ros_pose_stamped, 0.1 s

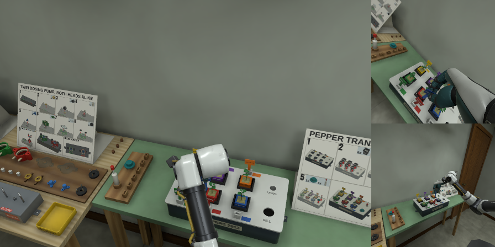R 508 -404 249, 6 3 -100, 100 -1 6, 0, tips 15 41 124, 23 53 125, 7 54 125, -10 42 56, -22 42 51. Base. Camera -156 -402 997, 78 6 -63, 3 -100 -6
pose: {position: {x: 0.5081, y: -0.4038, z: 0.2493}, orientation: {x: 0.709, y: 0.704, z: 0.031, w: 0.008}}
gripper: {position: 0.0000}
thumb: {thumb_x: 0.0150, thumb_y: 0.0406, thumb_z: 0.1239}
index: {index_x: 0.0234, index_y: 0.0531, index_z: 0.1252}
middle: {middle_x: 0.0069, middle_y: 0.0536, middle_z: 0.1245}
ring: {ring_x: -0.0098, ring_y: 0.0423, ring_z: 0.0564}
little: {little_x: -0.0219, little_y: 0.0416, little_z: 0.0512}
base: {forward: 0.0000, left: 0.0000, turn_left: 0.000}

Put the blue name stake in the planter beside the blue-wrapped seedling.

pose: {position: {x: 0.5093, y: -0.4043, z: 0.2486}, orientation: {x: 0.709, y: 0.704, z: 0.030, w: 0.008}}
thumb: {thumb_x: 0.0170, thumb_y: 0.0534, thumb_z: 0.1190}
index: {index_x: 0.0220, index_y: 0.0466, index_z: 0.1228}
middle: {middle_x: 0.0062, middle_y: 0.0483, middle_z: 0.1219}
ring: {ring_x: -0.0099, ring_y: 0.0421, ring_z: 0.0563}
little: {little_x: -0.0214, little_y: 0.0411, little_z: 0.0516}
base: {forward: -0.0109, left: 0.0111, turn_left: -0.010}
